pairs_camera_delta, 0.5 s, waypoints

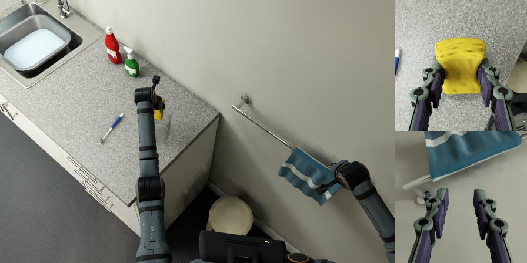R 466 140 1258, 16 8 98, -51 -85 15, 32. L -170 -108 1541, 7 6 100, 97 24 -8, 38. Camera 1505, 5 -51 -86

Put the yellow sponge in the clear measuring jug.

R: position x=+0 y=+0 z=+0 | L: position x=-4 y=+43 z=+82 rotation rx=-1.8 ry=+0.4 rz=+0.3 grip=-1
